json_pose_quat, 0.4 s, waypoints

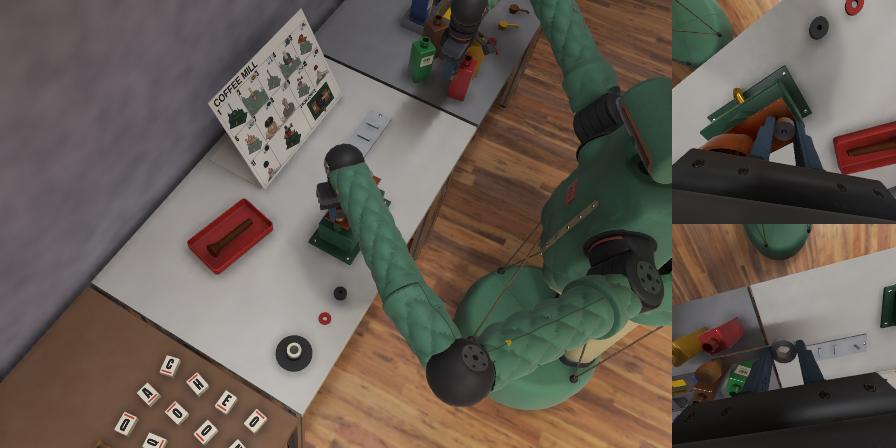R 509 -303 242, 0 0 -100, 38 93 0, 33. L 741 135 141, 0 0 -100, 92 39 0, 26. Camera 691 897 1384, 4 -51 -86, -99 -15 4
{"right": {"position": [0.509, -0.303, 0.242], "rotation": [0.000, -0.191, -0.982, -0.001], "gripper": 0.033}, "left": {"position": [0.741, 0.135, 0.141], "rotation": [0.001, -0.552, -0.834, -0.002], "gripper": 0.026}}

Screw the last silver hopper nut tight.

{"right": {"rotation": [0.001, -0.191, -0.982, 0.000], "gripper": 0.000}, "left": {"rotation": [0.002, -0.645, -0.764, -0.002], "gripper": 0.000}}
